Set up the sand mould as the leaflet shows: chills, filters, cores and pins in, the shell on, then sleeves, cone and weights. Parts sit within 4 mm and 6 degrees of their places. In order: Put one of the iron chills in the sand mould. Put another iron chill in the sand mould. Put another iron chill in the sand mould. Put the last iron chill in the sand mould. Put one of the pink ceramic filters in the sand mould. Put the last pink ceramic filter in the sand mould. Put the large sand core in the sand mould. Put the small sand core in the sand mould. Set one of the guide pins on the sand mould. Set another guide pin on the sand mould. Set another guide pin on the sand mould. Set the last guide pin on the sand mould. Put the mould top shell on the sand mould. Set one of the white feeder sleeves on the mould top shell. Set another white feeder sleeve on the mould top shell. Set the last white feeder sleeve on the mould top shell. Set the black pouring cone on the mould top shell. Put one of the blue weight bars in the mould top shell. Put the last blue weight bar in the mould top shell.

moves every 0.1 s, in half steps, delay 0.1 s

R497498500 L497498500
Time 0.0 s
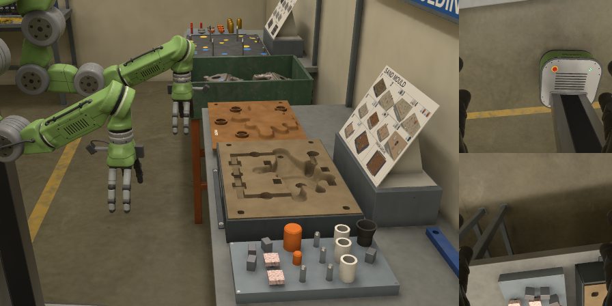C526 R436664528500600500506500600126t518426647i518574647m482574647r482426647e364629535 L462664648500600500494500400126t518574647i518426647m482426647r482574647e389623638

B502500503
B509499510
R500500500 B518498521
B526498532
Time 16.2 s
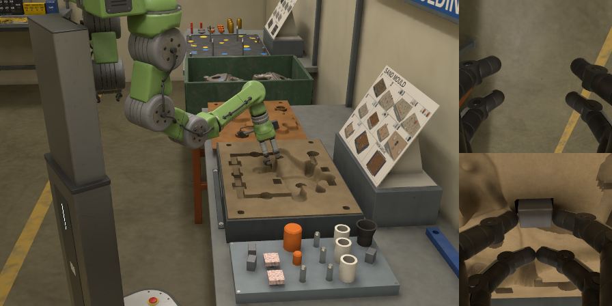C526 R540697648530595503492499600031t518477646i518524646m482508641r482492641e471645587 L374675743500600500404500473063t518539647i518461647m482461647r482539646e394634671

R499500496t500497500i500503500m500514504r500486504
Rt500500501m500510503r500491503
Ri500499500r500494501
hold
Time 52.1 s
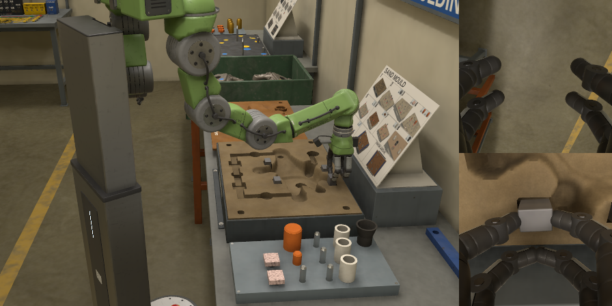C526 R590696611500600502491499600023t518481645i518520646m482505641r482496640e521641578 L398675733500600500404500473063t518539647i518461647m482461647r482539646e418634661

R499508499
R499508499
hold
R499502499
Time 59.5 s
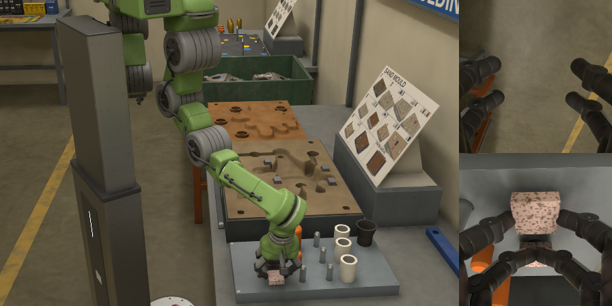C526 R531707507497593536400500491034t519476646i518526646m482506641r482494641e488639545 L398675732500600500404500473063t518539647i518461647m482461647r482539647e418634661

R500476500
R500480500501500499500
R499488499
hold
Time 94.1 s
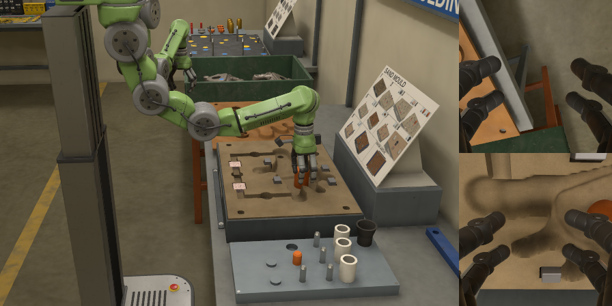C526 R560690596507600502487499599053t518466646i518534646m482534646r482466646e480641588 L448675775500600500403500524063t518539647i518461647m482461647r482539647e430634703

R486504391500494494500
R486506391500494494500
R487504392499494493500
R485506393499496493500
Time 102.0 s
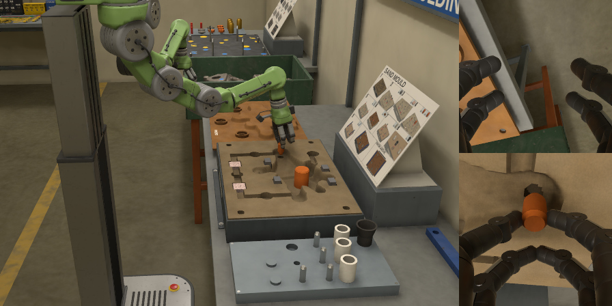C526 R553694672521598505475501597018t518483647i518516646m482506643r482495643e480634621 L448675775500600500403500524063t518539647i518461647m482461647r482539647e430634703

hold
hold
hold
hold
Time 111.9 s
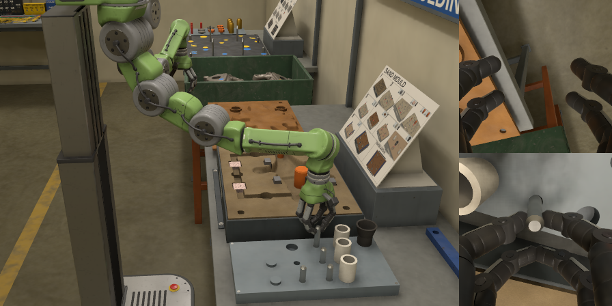C526 R562696546501600500409501458009t518488645i518512645m482505642r482496642e487632567 L448675775500600500403500524063t518539647i518461647m482461647r482539647e430634703

R482414539500506500500
R469446575500512503500
R458476599500522503500
R455486607501532501500
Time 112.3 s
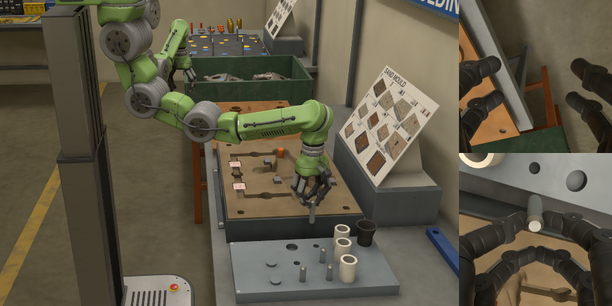C526 R556684559501600500406501467009t518488645i518512645m482505642r482496642e481633574 L448675775500600500403500524063t518539647i518461647m482461647r482539647e430634703

R454492609501536501500
R454494609501538501500
R454496609501540501500
R454496606503540503500
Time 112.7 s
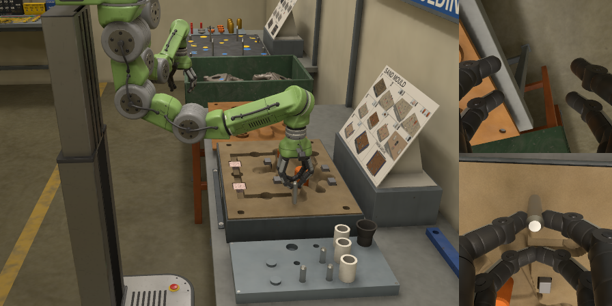C526 R548682579501600499401501490009t518488645i518512645m482505642r482496642e474637581 L448675775500600500403500524063t518539647i518461647m482461647r482539646e430634703

R454494606503538503500
R455494607501538501500
R454494609501538501500
R454494606501538501500
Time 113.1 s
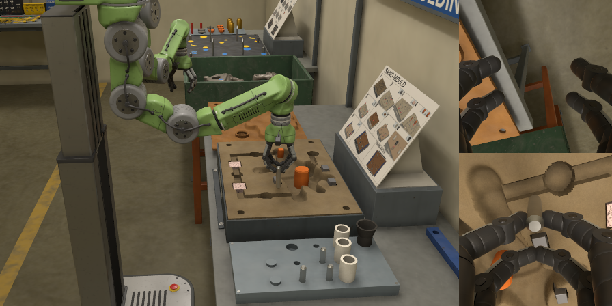C526 R540681601501600499402501518009t518488645i518512645m482505642r482496642e467641588 L448675775500600500403500524063t518539647i518461647m482461647r482539647e430634703

R454496606501538501500
R454494606501538501500
R454492606501538501500
R455494605501538501500
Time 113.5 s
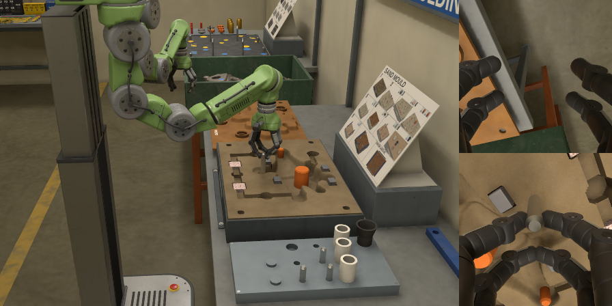C526 R530680624501600499410501544009t518488645i518512645m482505642r482496642e463643595 L448675775500600500403500524063t518539647i518461647m482461647r482539647e430634703

R455494605501538501500
R455494605501538501500
R455492605501538501500
R455492605503538500500
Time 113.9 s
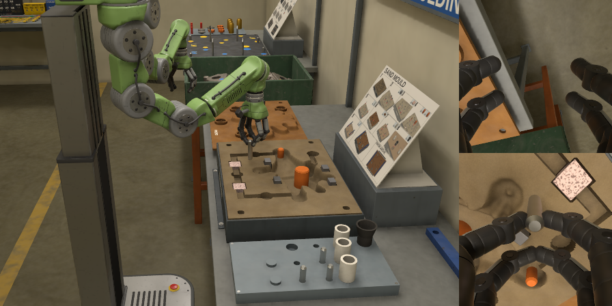C526 R521679647500600499426501567009t518488645i518512645m482505642r482496642e462643604 L448675775500600500403500524063t518539647i518461647m482461647r482539647e430634703

R454492603503538500500
R454492603503538500500
R454492603501534501500
R455494602501530501500
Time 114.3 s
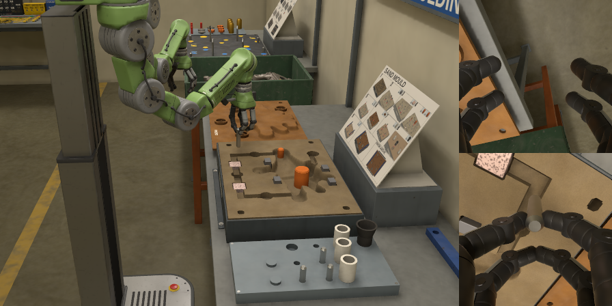C526 R512678669500600499447501585009t518488645i518512645m482505642r482496642e463643615 L448675775500600500403500524063t518539647i518461647m482461647r482539646e430634703

R461502588501520499500
R471514568501510499500
R480524540
R492532515
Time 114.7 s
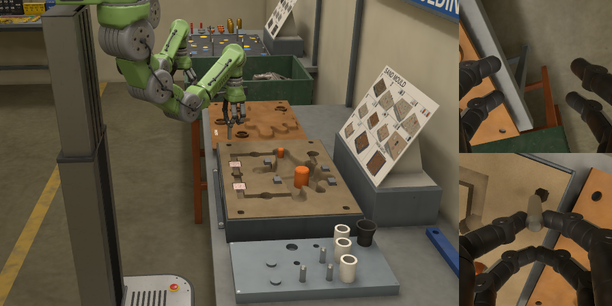C526 R505681687500600499459501591009t518488645i518512645m482505642r482496642e463641627 L448675775500600500403500524063t518539647i518461647m482461647r482539646e430634703

R499526499503500500500
hold
R499500496
hold
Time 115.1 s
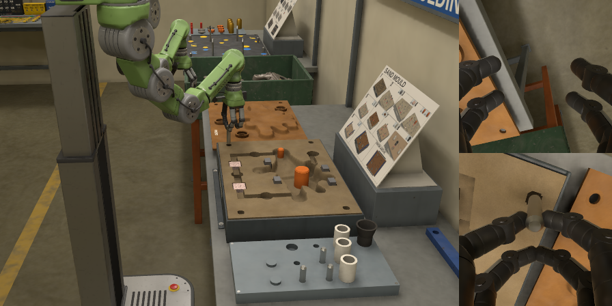C526 R505685687500600500459500591009t518488645i518512645m482505642r482496642e462642626 L448675775500600500403500524063t518539647i518461647m482461647r482539647e430634703

hold
R499500499501500499500
R499504496
R499508493501500499500
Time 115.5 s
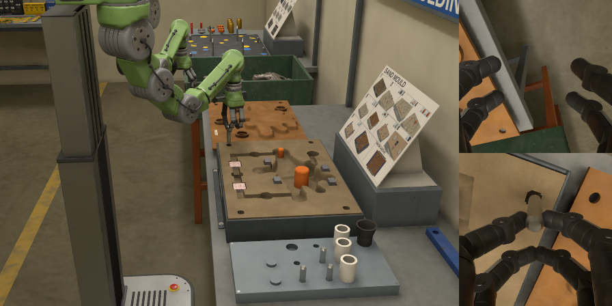C526 R505685688500600500459500591009t518488645i518512645m482505642r482496642e462643626 L448675775500600500403500524063t518539647i518461647m482461647r482539647e430634703

R500508494
R499508499
R497508500
R499510499
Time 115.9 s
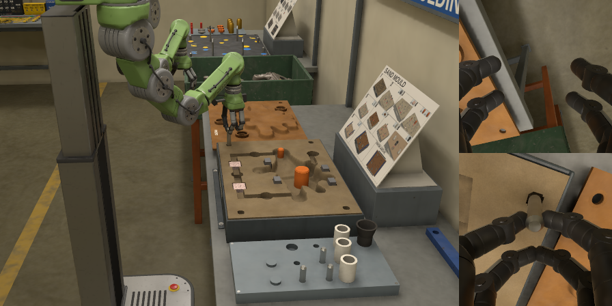C526 R505688687501600500459500591009t518488645i518512645m482505642r482496642e462644625 L448675775500600500403500524063t518539647i518461647m482461647r482539647e430634703

R497510497
R497510497
R497510497
R500510497
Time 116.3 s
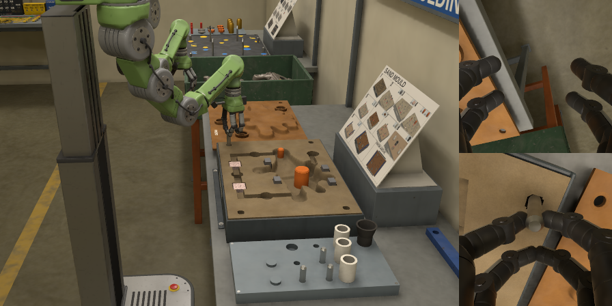C526 R505690687500600500459500591009t518488645i518512645m482505642r482496642e461644625 L448675775500600500403500524063t518539647i518461647m482461647r482539647e430634703

R499510499
R497510497
R497508497
R497506497
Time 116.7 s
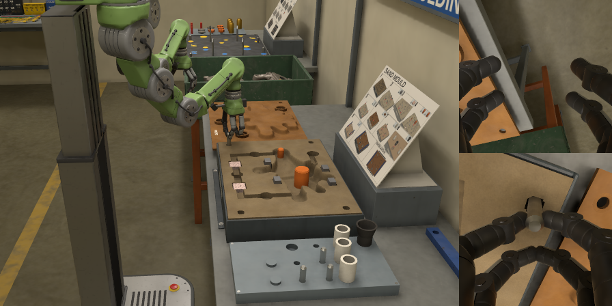C526 R505693687501600500459500591009t518488645i518512645m482505642r482496642e461645624 L448675775500600500403500524063t518539647i518461647m482461647r482539647e430634703

hold
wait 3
R499500499t500524488i499465479m500472482r500528482
R499502499t500507497i500489496m500491496r500509496
Rt500499500i500500501m500501500r500499500
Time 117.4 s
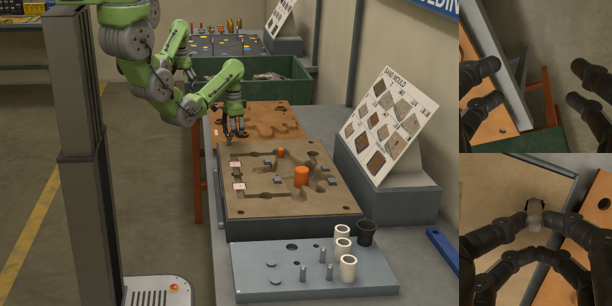C526 R505693687501600501459500591009t518487645i518512645m482505642r482495642e461645624 L448675775500600500403500524063t518539647i518461647m482461647r482539647e430634703

Rt500499500i500501500
Rt500499499i500501499m500501499r500499499
Rt500499499i500502499m500501499r500499499
R499496496t500495500i500505500m500507501r500493501
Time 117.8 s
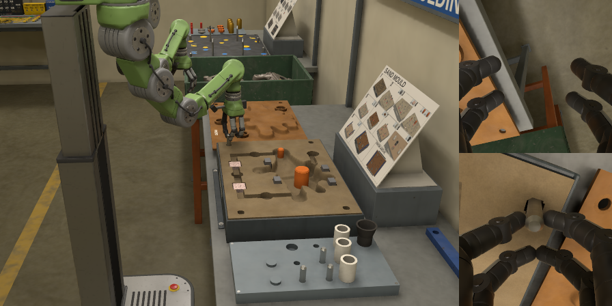C526 R505694687500600500459500591014t518485645i518515646m482507643r482493643e461645624 L448675775500600500403500524063t518539647i518461647m482461647r482539647e430634703

R499470496t500493502i500507501m500510503r500490503
R500440492i500505501m500511503r500489503
R511444459t500499501m500508502r500492502
R527470417501502499500m500505501r500495501
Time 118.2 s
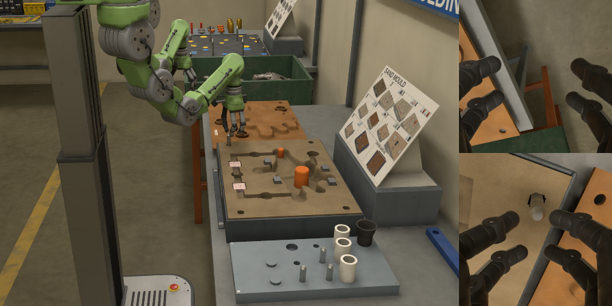C526 R505686686501600501459499591027t518478646i518521646m482517645r482483645e461644625 L448675775500600500403500524063t518539647i518461647m482461647r482539646e430634703

R535492394501504499500t500501500m500503501r500497501
R538500388500508497500
R538504388500510497500t500499500
R538504388499510496500
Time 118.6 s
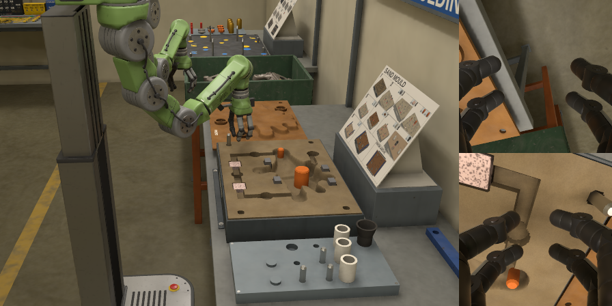C526 R513684665503600502463499593026t518479646i518521646m482521646r482479646e461649613 L448675775500600500403500524063t518539647i518461647m482461647r482539647e430634703

R538504388499510496500
R537504390500510494500
R538506388500510494500
R538506388500510494500
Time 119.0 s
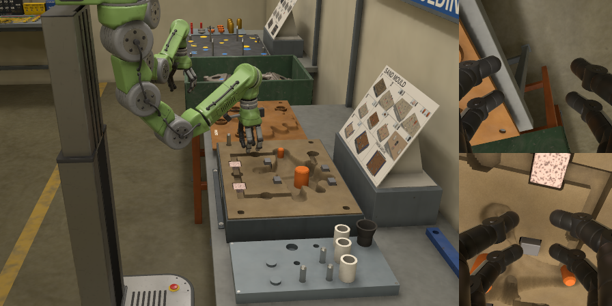C526 R521685642506600503469499595027t518478646i518521646m482521646r482479646e458652602 L448675775500600500403500524063t518539647i518461647m482461647r482539646e430634703

R538506388499510496500
R538504388499510496500
R537504390500510494500
R537504390500510494500
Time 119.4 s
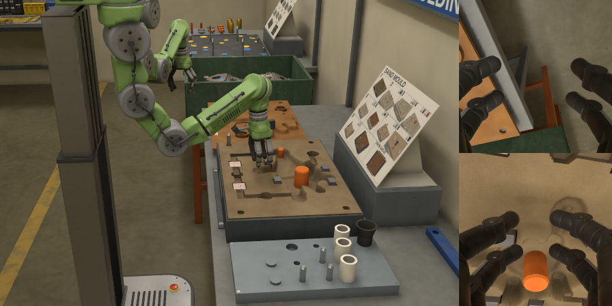C526 R529686619509600504476499597027t518478646i518521646m482521646r482479646e457654593 L448675775500600500403500524063t518539647i518461647m482461647r482539647e430634703

R535506388499510493500
R532504388499510493500
R529504388500510494500
R525504386499510496500
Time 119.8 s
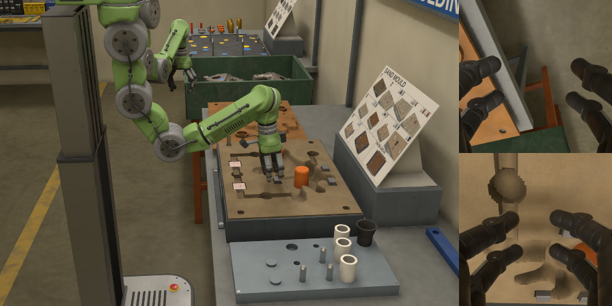C526 R537687596514599504483499599027t518478646i518521646m482521646r482479646e457655587 L448675775500600500403500524063t518539647i518461647m482461647r482539647e430634703

R522504386497512494500
R520504386499512493500
R518504385499510493500
R517502386500510494500
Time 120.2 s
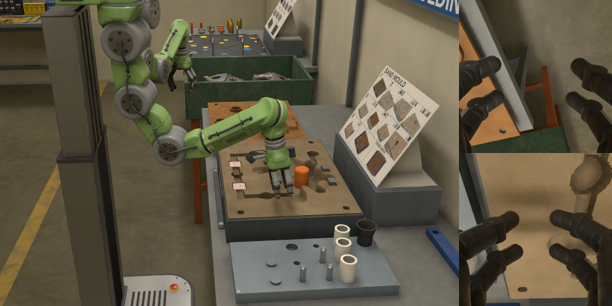C526 R542688572517598503491499600027t518478646i518521646m482521646r482479646e459655581 L448675775500600500403500524063t518539647i518461647m482461647r482539647e430634703

R517504386499510496500
R517502386497510494500
R517504386497512494500
R517504386499512493500
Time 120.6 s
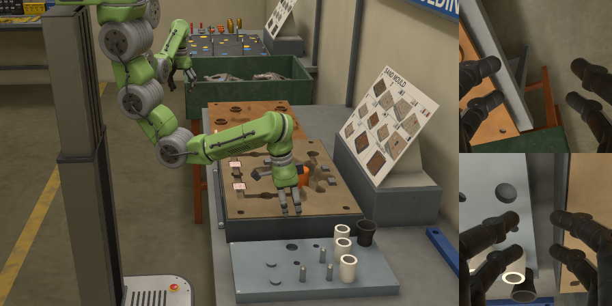C526 R546689548521598501498499600027t518478646i518521646m482521646r482479646e463653573 L448675775500600500403500524063t518539647i518461647m482461647r482539647e430634703

R517504386499510493500
R517504386497510494500
R518504387497510494500
R518506393499508496500
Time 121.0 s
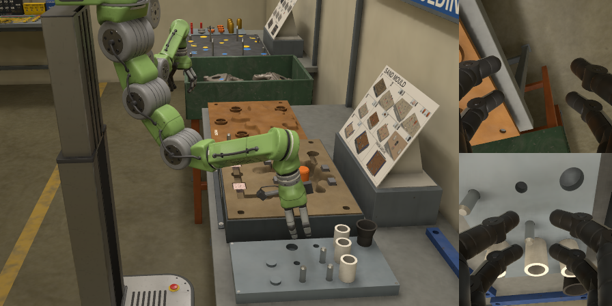C526 R550691521525597499506499600027t518478646i518521646m482521646r482479646e470648560 L448675775500600500403500524063t518539647i518461647m482461647r482539647e430634703

R515510407499506496500
R511518424
R506526451
R504526475
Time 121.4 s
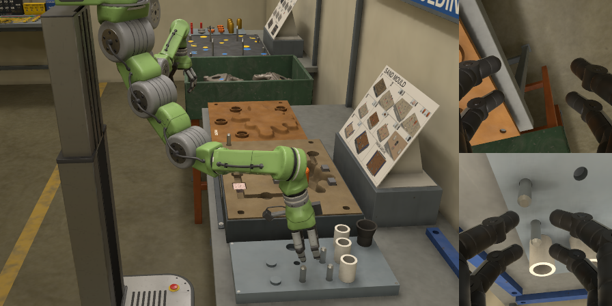C526 R553695504526596499509499600027t518478646i518521646m482521646r482479646e475642551 L448675774500600500403500524063t518539647i518461647m482461647r482539647e430634703

R500518494
hold
hold
R499498501
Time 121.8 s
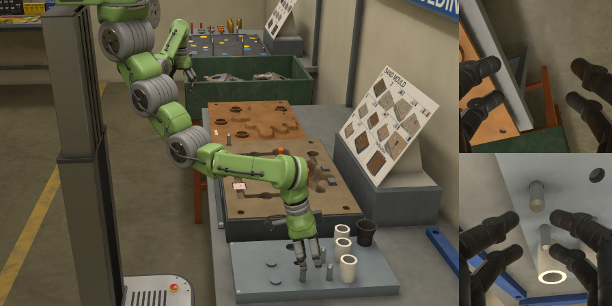C526 R553697503526596498509500600027t518478646i518521646m482521646r482479646e475642551 L448675775500600500403500524063t518539647i518461647m482461647r482539647e430634703

R499500501
R500514503
R501528504500502500500
R500534503
